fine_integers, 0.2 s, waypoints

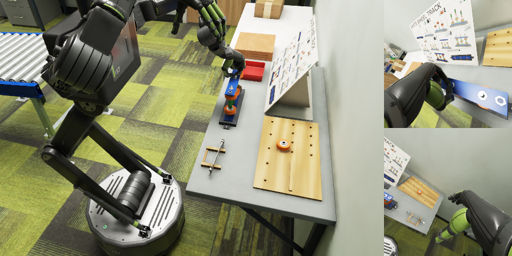R 405 -135 1281, 0 0 -100, 100 0 0, 96, tips 15 -12 123, 21 106 124, 4 106 125, -13 107 122, -28 104 102. L 453 217 946, 2 -1 -100, -72 -69 -1, 1, tips 19 -34 106, 19 -55 108, 6 -45 63, -10 -43 56, -22 -42 51. Base. Camera 595 -816 1599, -22 71 -67, 96 27 -3
40506,-13461,128147,-22212,-22189,20,9600,1496,-1197,12309,2111,10565,12424,396,10618,12530,-1254,10668,12163,-2815,10435,10223,45343,21690,94564,-28862,12299,-386,96,1852,-3415,10583,1873,-5496,10763,643,-4526,6289,-986,-4297,5554,-2195,-4152,5056,0,0,0

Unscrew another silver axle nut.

40526,-13449,128141,-22214,-22190,24,9600,1493,-1193,12310,2112,10562,12425,393,10616,12531,-1256,10666,12164,-2816,10434,10224,45346,21689,94535,-28869,12305,-294,866,1853,-2760,10636,1774,-6246,10714,642,-4481,6490,-1002,-4279,5571,-2165,-4152,5048,-2,2,1
